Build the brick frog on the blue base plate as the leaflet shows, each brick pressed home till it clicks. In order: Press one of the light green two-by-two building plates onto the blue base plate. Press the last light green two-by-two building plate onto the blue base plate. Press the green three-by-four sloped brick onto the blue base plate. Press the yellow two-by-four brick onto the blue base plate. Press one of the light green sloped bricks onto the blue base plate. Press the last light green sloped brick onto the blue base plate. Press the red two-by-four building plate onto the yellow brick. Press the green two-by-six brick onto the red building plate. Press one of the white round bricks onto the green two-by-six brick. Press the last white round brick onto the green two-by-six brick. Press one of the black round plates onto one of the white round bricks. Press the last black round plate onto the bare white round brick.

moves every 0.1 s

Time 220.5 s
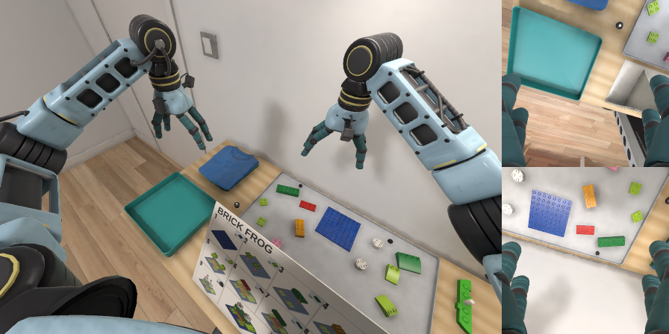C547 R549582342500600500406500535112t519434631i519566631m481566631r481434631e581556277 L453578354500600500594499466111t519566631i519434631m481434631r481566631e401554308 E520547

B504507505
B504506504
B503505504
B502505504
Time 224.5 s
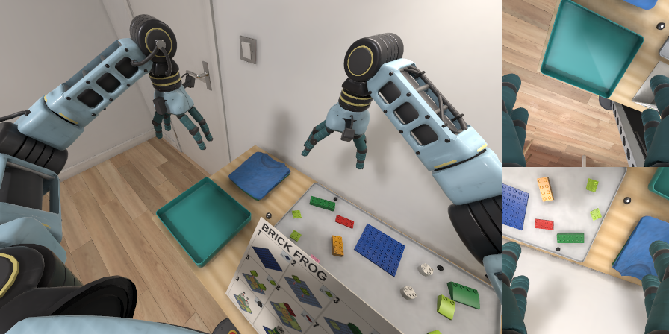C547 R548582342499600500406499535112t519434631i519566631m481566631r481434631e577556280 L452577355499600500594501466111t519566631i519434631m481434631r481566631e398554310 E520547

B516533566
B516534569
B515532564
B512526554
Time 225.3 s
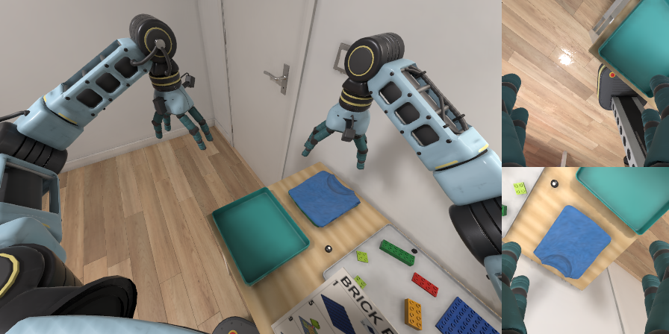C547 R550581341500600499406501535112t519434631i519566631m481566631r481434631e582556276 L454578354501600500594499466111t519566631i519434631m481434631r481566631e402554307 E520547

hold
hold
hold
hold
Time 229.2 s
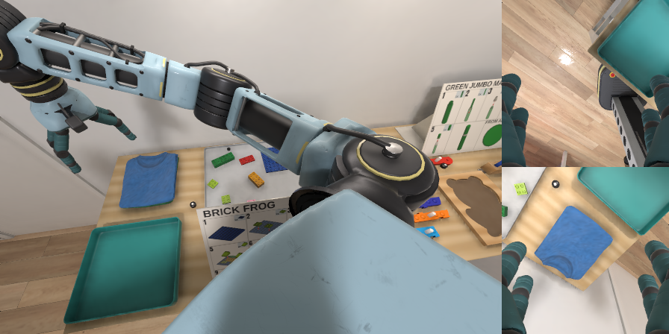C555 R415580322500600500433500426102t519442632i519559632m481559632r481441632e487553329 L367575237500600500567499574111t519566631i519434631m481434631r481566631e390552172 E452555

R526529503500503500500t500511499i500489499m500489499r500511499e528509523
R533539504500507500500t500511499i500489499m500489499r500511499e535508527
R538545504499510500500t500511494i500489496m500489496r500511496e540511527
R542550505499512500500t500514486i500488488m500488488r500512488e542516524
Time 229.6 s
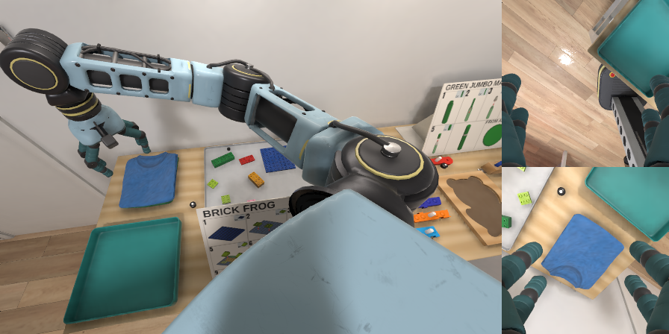C555 R423591323500600501429501430074t519456629i519546630m481546630r481454630e497556337 L367575237500600500567499574111t519566631i519434631m481434631r481566631e390552172 E452555

R543552505499513499500t500516483i500483482m500483482r500517482e542522519
R543552505499513499500t500513486i500486484m500486484r500514484e543525515
R543552505499514499500t500509491i500489489m500489489r500511489e543524512
R543552504499514500500t500503497i500493493m500493493r500507493
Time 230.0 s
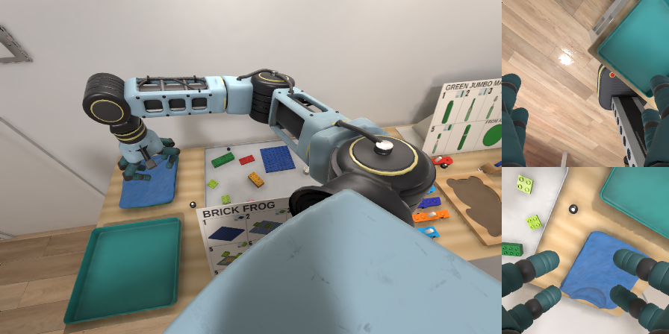C555 R437608325500600501419500441039t519473611i519528613m481528613r481472613e511564343 L366575237500600500567499574111t519566631i519434631m481434631r481566631e390552171 E452555

R543552504499514500500t500502497i500497497m500497497r500502497
R543552504499513500500t500502499i500497498m500497498r500503498
R543552505500513499500t500503498i500496498m500496498r500504498
R543552505500513500500t500501500i500499499m500499499r500502499
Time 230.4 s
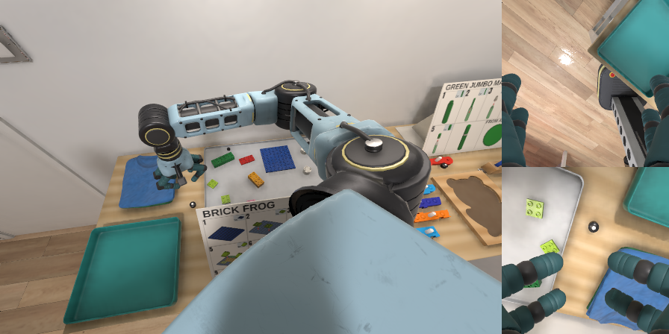C555 R450626326500600500411500454032t519476609i519524609m481524609r481476609e525570344 L366575237500600500567499574111t519566631i519434631m481434631r481566631e390552172 E452555

R543552504500514500500
R542551504500513500500
R540549505500513500500
R536546504500511500500
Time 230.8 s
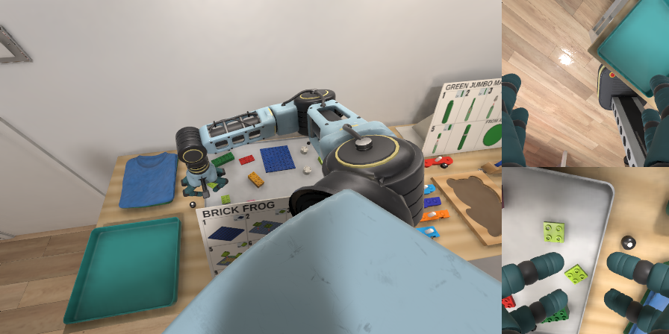C555 R463643328500600500405500468031t519476609i519524609m481524609r481477609e538574343 L366575237500600500567499574111t519566631i519434631m481434631r481566631e390552172 E452555

R532541503500508500500
R524533501500505500500
R517525501
R509515500
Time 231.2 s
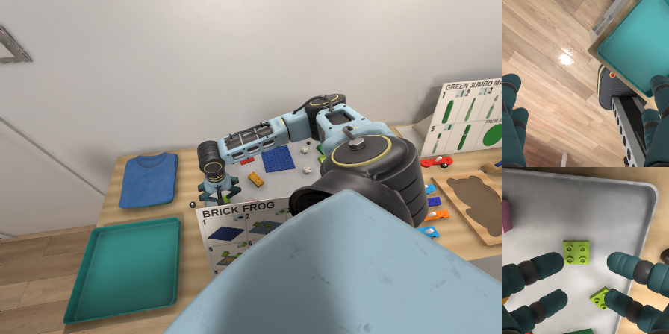C555 R472655329500600500403500476032t519476609i519524609m481524609r481477609e544576342 L366575237500600500567500574111t519566631i519434631m481434631r481566631e390552172 E452555

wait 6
R501499500
hold
hold
R503506502
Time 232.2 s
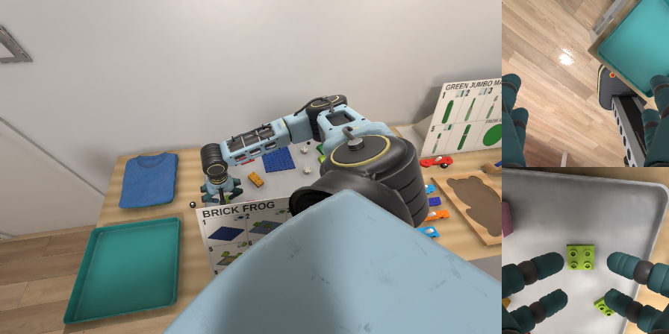C555 R473656329500600500403500476032t519476609i519524609m481524609r481477609e545577341 L366575237500600500567500574111t519566631i519434631m481434631r481566631e390552172 E452555

R504513505
R504518505
R503519503
R503518501
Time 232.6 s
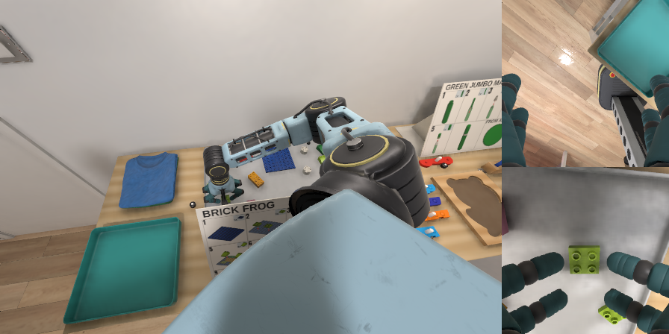C555 R474661331500600500403500476032t519476609i519524609m481524609r481477609e545578341 L366575237500600500567500574111t519566631i519434631m481434631r481566631e390552172 E452555

R502516500500501500500
R502513501
R501511501
R501508500
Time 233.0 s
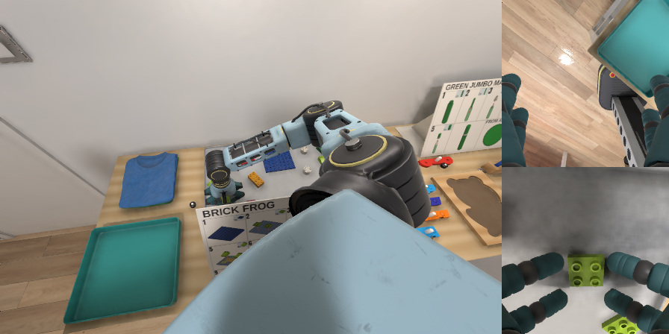C555 R474666331500600500403500477032t519476609i519524609m481524609r481477609e544580340 L366575237500600500567500574111t519566631i519434631m481434631r481566631e390552172 E452555

hold
hold
R501500500
Rt500505500i500495500m500495500r500505500
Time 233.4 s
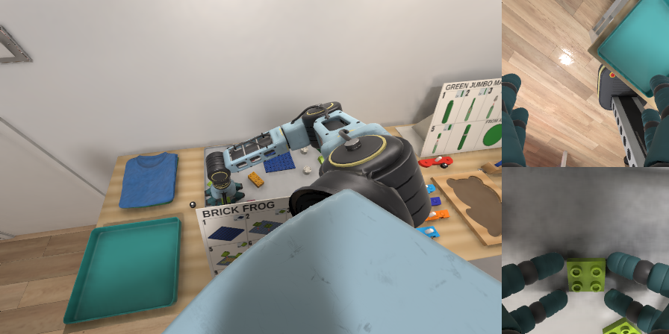C555 R474667331500600500403500477031t519477609i519524609m481524609r481477609e544581340 L366575237500600500567500574111t519566631i519434631m481434631r481566631e390552172 E452555

hold
Rt500505500i500495500m500495500r500505500
Rt500504500i500495500m500495500r500505500
Rt500502499i500498499m500498499r500502499
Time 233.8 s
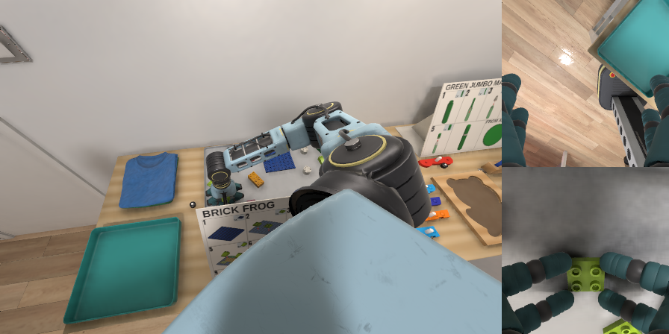C555 R474667331500600500403500477020t519482609i519518609m481519609r481482609e544581340 L366575237500600500567500574111t519566631i519434631m481434631r481566631e390552172 E452555

Rt500505497i500492496m500492496r500507496
Rt500509494i500487491m500487491r500513491
R501498499t500509494i500486491m500486491
R501496500i500487491m500487491
R501489500r500512492
R502482501t500508495i500488492m500488492
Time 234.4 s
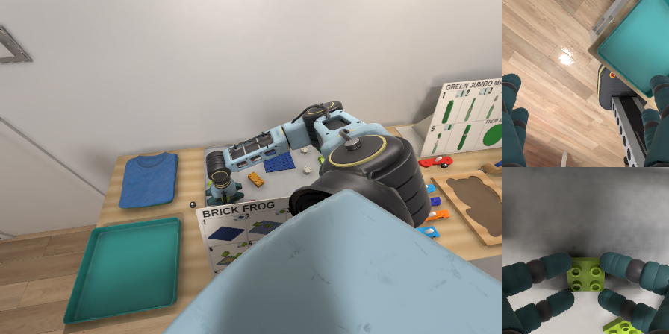C555 R474666331500600500403500477020t519482609i519518609m481518609r481483609e544580340 L366575237500600500567500574111t519566631i519434631m481434631r481566631e390552172 E452555

R508475506
R518471514
R531476525500501500500r500511492
R542483535
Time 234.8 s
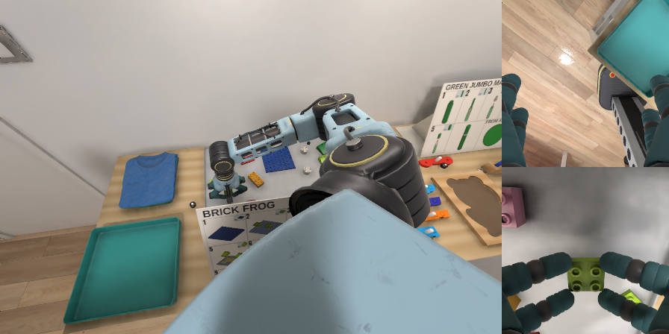C555 R479658335500600500403500477020t519482609i519518609m481518609r481483609e551575341 L366575237500600500567499574111t519566631i519434631m481434631r481566631e390552172 E452555

R551491542500502500500
R554495546500502500500r500511493
R555496547500502500500
R555497547500502499500
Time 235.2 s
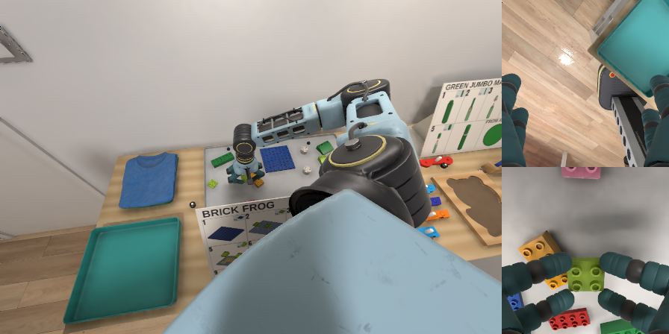C555 R495656349500600500402500479020t519482609i519518609m481518609r481483609e563565340 L366575237500600500567500574111t519566631i519434631m481434631r481566631e389552172 E452555

R555498547500502499500
R554499545500502499500
R549502542
R542505537501501500500
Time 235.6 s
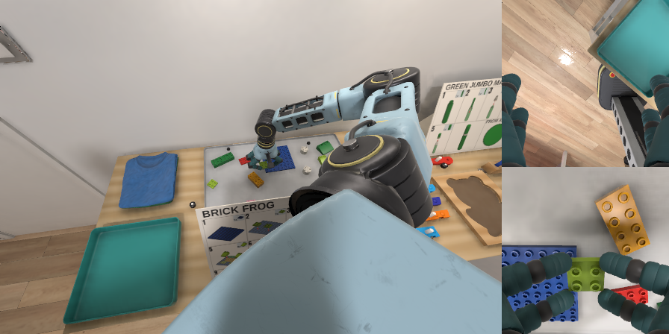C555 R512655364500600499402500481020t519482609i519518609m481518609r481483609e571558337 L366575237500600500567500574111t519566631i519434631m481434631r481566631e389552172 E452555

R529511526
R516515514
R506513505
hold
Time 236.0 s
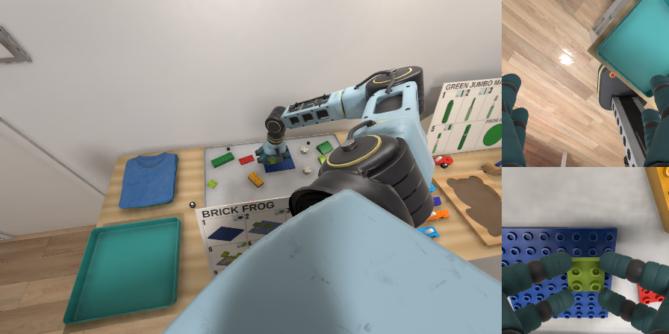C555 R519660371500600500402500481020t519483609i519518609m481518609r481483609e571558337 L366575237500600500567500574111t519566631i519434631m481434631r481566631e389552172 E452555

R501502500
hold
hold
R500505498500501500500
R501510497
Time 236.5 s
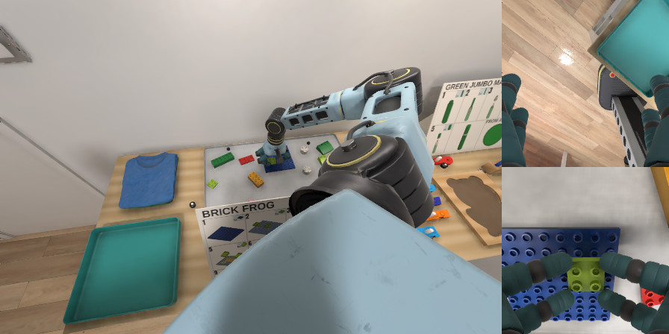C555 R519661371500600500402500482020t519483609i519518609m481518609r481483609e571559337 L366575237500600500567500574111t519566631i519434631m481434631r481566631e389552172 E452555

R501512497
R501510497
R501507498
hold
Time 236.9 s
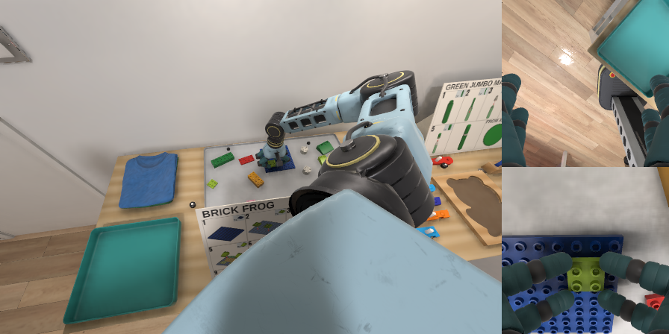C555 R520664370500600500402500482020t519483609i519518609m481518609r481483609e570561337 L366575237500600500567500574111t519566631i519434631m481434631r481566631e389552172 E452555

R501502499
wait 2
R500500499
hold
R499500500
hold
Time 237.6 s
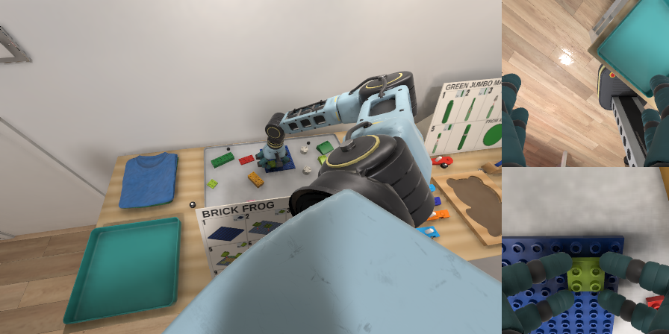C555 R520665370500600500402500482020t519483609i519518609m481518609r481483609e570561337 L366575237500600500567500574111t519566631i519434631m481434631r481566631e389552172 E452555

R500499500
R501499500
hold
hold
R501499499
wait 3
R501503499
R501506499t500507496
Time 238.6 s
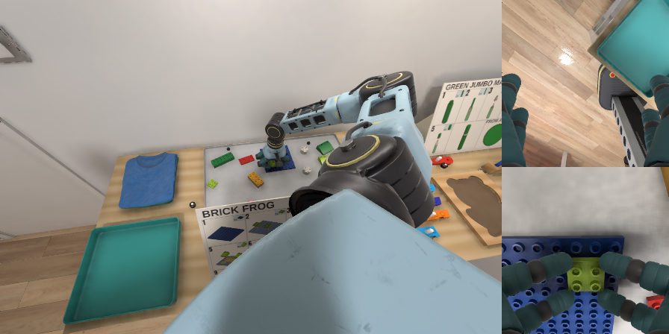C555 R520665370500600500402500482020t519483609i519518609m481518609r481483609e570561337 L366575237500600500567500574111t519566631i519434631m481434631r481566631e389552172 E452555

R501509499
R501511499
hold
Rt500508495
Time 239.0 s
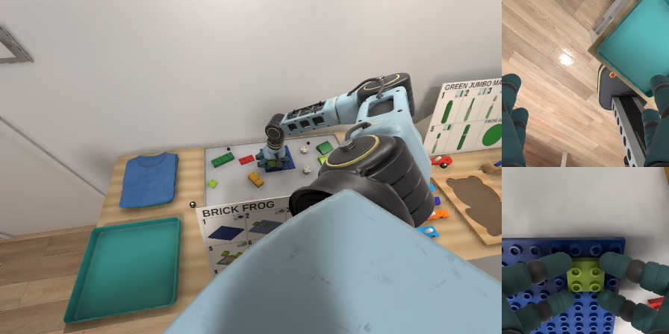C555 R520666371500600500402500482020t519482609i519518608m481518609r481482609e569562338 L366575237500600500567499574111t519566631i519434631m481434631r481566631e389552173 E452555

Rm500488492r500512492
Rt500509495i500487492m500487492r500513492
Rt500509494m500487491r500513491
Ri500486491m500486491r500514491
R501506499
R501504499t500510494
R501501499
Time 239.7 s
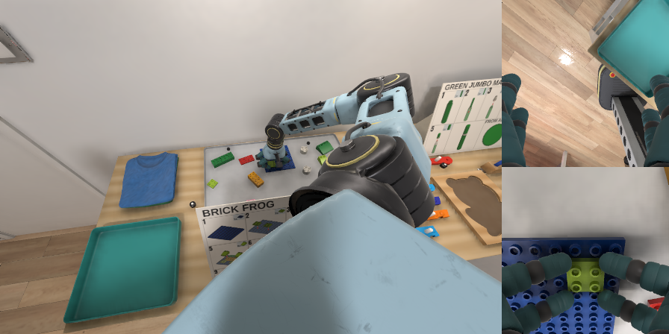C555 R520666371500600500402500482020t519482608i519518608m481518608r481482608e569562338 L366575237500600500567499574111t519566631i519434631m481434631r481566631e389552173 E452555

R501498499
R501497499t500505497i500492496m500492496r500508496
Rt500500499i500500499m500500499r500500499
Rt500498500i500502500m500502500r500498500
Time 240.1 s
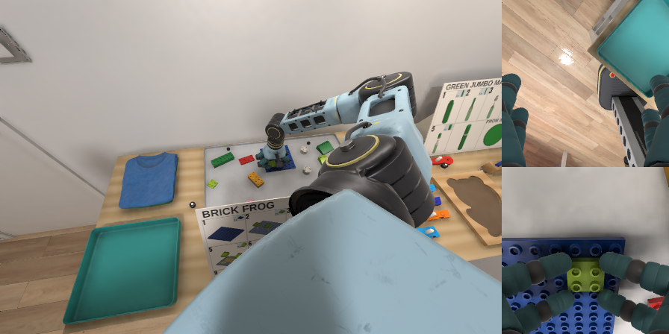C555 R520665370500600500402500482020t519482608i519518608m481518608r481482609e570561337 L366575237500600500567500574111t519566631i519434631m481434631r481566631e389552172 E452555

Rt500496500i500504500m500504500r500496500
Rt500496500r500496500
Rt500497500m500503500r500497500
Ri500502500r500498500
Rt500499501
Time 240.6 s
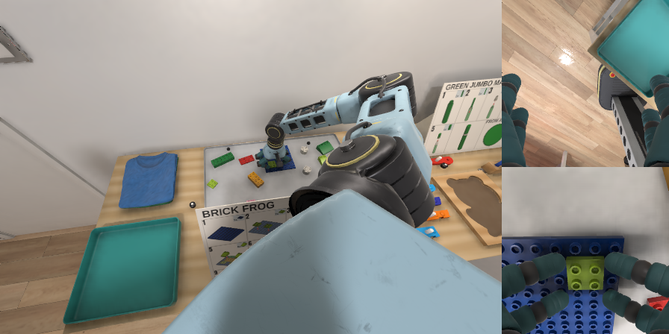C555 R520665370500600500402500482029t519478608i519522608m481522609r481478609e570561337 L366575237500600500567500574111t519566631i519434631m481434631r481566631e389552172 E452555

R501497499i500501501
R500494499m500501501
R499488499500501501500
R496481498
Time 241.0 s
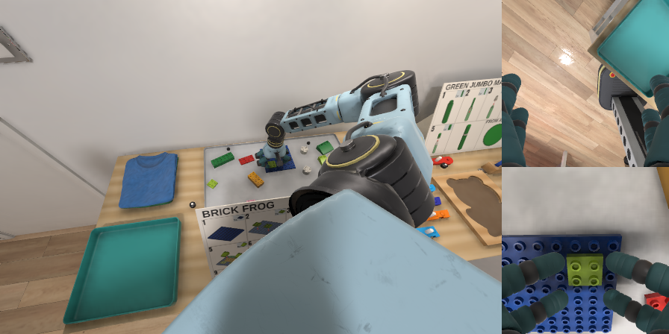C555 R520663370500600500402500483030t519477609i519523609m481523609r481477609e570560337 L366575237500600500567500574111t519566631i519434631m481434631r481566631e389552172 E452555

R487478495500504500500
R472480489500509500500
R459487485500515500500
R450493481500520500500e477515510
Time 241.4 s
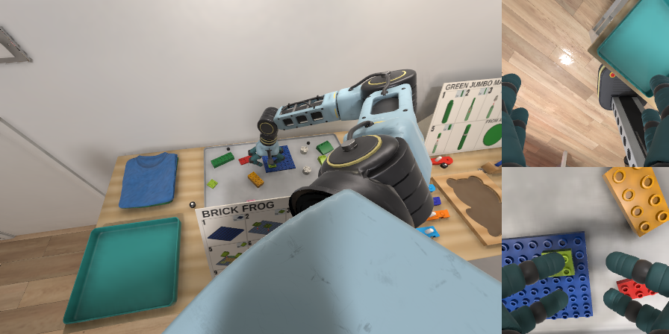C555 R510657367500600500400500493030t519477609i519523609m481523609r481477609e570560337 L366575237500600500567500574111t519566631i519434631m481434631r481566631e389552172 E452555

R446498480500523500500
R445500480500524500500
R445501480500524500500
R444501480500524500500
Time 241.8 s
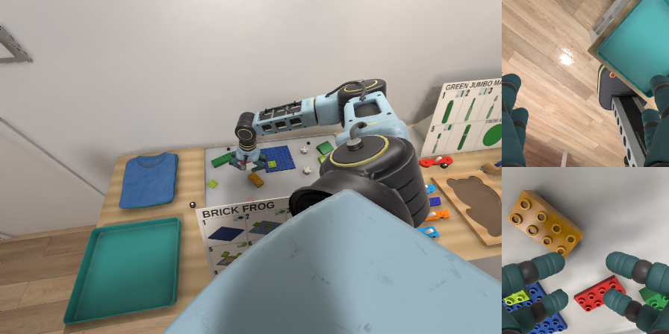C555 R493658361500600500402500520030t519477609i519523609m481523609r481477609e560567341 L366575237500600500567500574111t519566631i519434631m481434631r481566631e390552172 E452555

R444500480500525500500
R445500481500525500500
R448500481501523501500
R451500481501520501500
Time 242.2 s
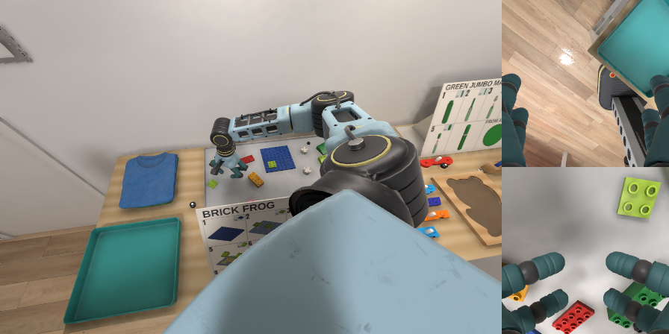C555 R475658355501600500411501546030t519477609i519523609m481523609r481477609e547574342 L366575237500600500567500574111t519566631i519434631m481434631r481566631e390552172 E452555

R457502484501515501500
R466504488500510501500
R477505492
R488503495
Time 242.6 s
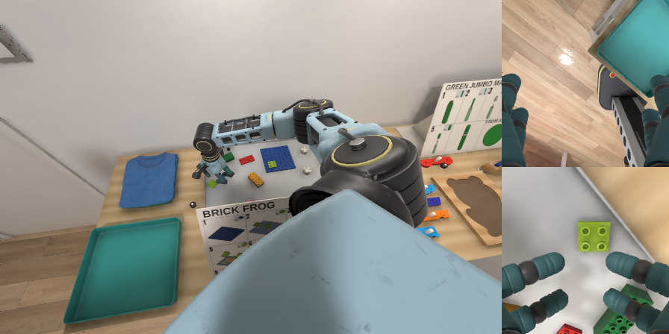C555 R464659351500600500417500556030t519477609i519523609m481523609r481477609e537579341 L366575237500600500567500574111t519566631i519434631m481434631r481566631e390552172 E452555

R495501498
hold
hold
hold
R500507500
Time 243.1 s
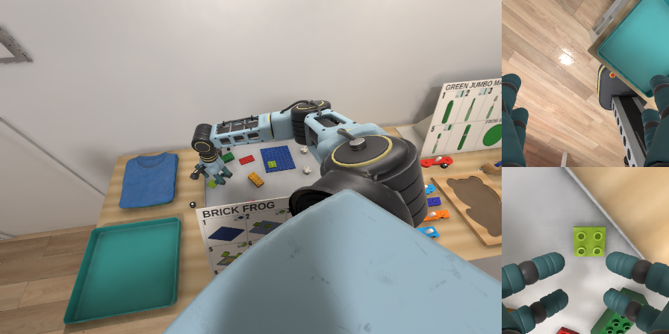C555 R463659351500600500417500556030t519477609i519523609m481523609r481477609e536579341 L366575237500600500567500574111t519566631i519434631m481434631r481566631e390552172 E452555

R500514501500501500500
R500518501
R501517500
R501514499
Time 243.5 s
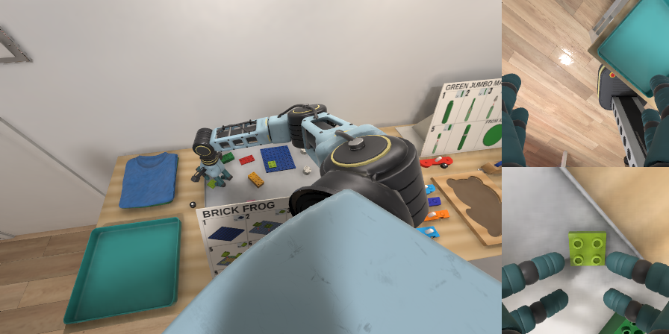C555 R463665352500600500418500557030t519477609i519523609m481523609r481477609e534581340 L366575237500600500567500574111t519566631i519434631m481434631r481566631e390552171 E452555

R502511499
R501507500
hold
hold
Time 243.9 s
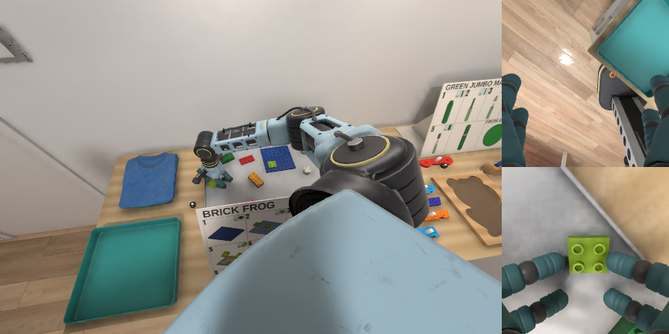C555 R463667352500600500418500557030t519477609i519523609m481523609r481477609e533583339 L366575237500600500567500574111t519566631i519434631m481434631r481566631e390552172 E452555

hold
Rt500505500i500495500m500495500r500505501
hold
Rt500505500i500495500m500495500
Rt500501499i500499499m500499499r500501499
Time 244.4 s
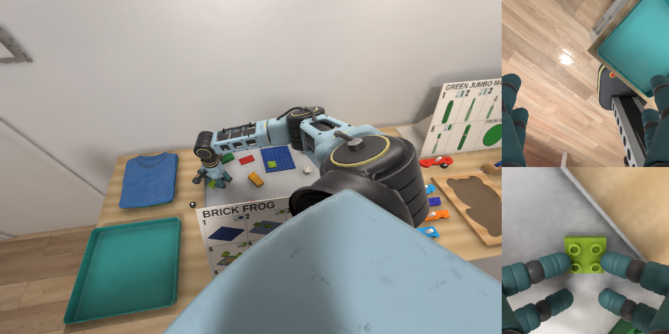C555 R463667352500600500417500557021t519482609i519519609m481519609r481482609e533583339 L366575237500600500567500574111t519566631i519434631m481434631r481566631e390552172 E452555

Rt500504498i500494497m500495497r500505497
Ri500494497m500494497r500506497
Rt500504498i500493497m500494497r500506497
Rt500505497i500493496m500496498r500504498
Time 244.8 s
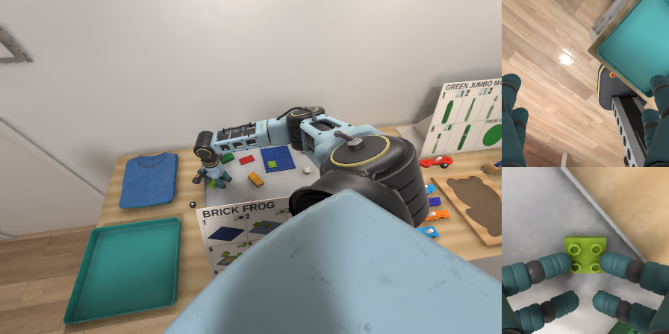C555 R463667352500600500418500557020t519482609i519518609m481513606r481488606e533583339 L366575237500600500567500574111t519566631i519434631m481434631r481566631e390552172 E452555

Rt500506497i500492495m500497498r500503498
R501499500i500491495m500497499r500503499
R501498500t500507497i500490495m500497499
R501497500t500507496i500489494r500502499
R500496500i500490494
R500492500t500505497i500491495m500501501r500499501
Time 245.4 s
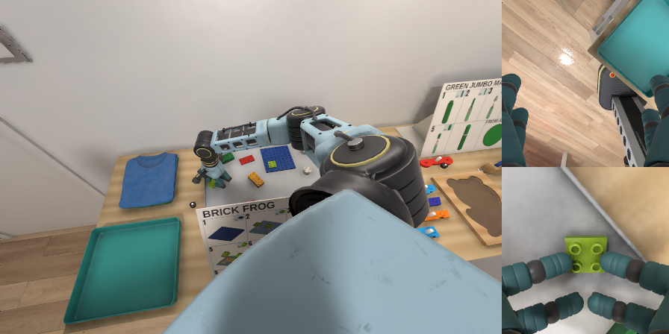C555 R463667352500600500417500557020t519483609i519519610m481509605r481491605e534582339 L366575237500600500567500574111t519566631i519434631m481434631r481566631e390552172 E452555

R501488500i500492496m500503502r500498502
R501484500t500504498i500493496r500497502e502491505
R502482500i500494496m500503501
R502486500i500494497m500502501r500498501
